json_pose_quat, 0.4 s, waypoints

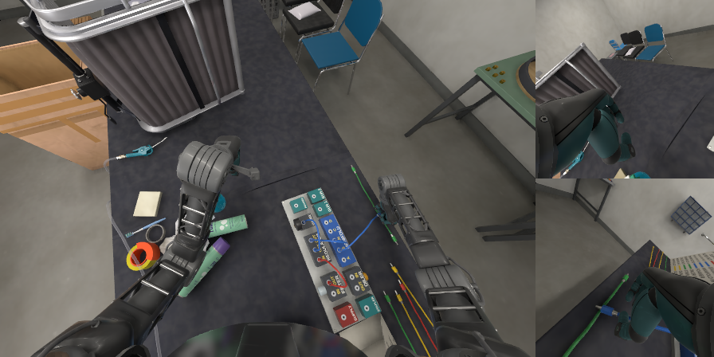R 357 -529 51, -3 6 -100, -87 -50 0, 11, tips 17 29 106, 17 66 108, 6 44 75, -10 41 66. L 451 91 419, 0 0 -100, -100 0 0, 11, tips 18 -28 106, 18 -65 107, 6 -43 75, -10 -41 66. Base. Head 0 69. Camera 216 0 895, 36 0 -93, 0 -100 0
{"right": {"position": [0.357, -0.529, 0.051], "rotation": [0.017, -0.866, 0.499, 0.027], "gripper": 0.011, "thumb": [0.017, 0.029, 0.106], "index": [0.017, 0.066, 0.108], "middle": [0.006, 0.044, 0.075], "ring": [-0.010, 0.041, 0.066]}, "left": {"position": [0.451, 0.091, 0.419], "rotation": [0.000, -0.707, 0.707, 0.001], "gripper": 0.011, "thumb": [0.018, -0.028, 0.106], "index": [0.018, -0.065, 0.107], "middle": [0.006, -0.043, 0.075], "ring": [-0.010, -0.041, 0.066]}, "base": [0.000, 0.000, 0.000], "head": [0.000, 1.200]}

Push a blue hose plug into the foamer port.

{"right": {"position": [0.367, -0.538, 0.007], "rotation": [0.026, -0.854, 0.518, 0.043], "middle": [0.005, 0.044, 0.075], "ring": [-0.010, 0.040, 0.066]}, "left": {"position": [0.450, 0.091, 0.419], "thumb": [0.017, -0.028, 0.106]}}
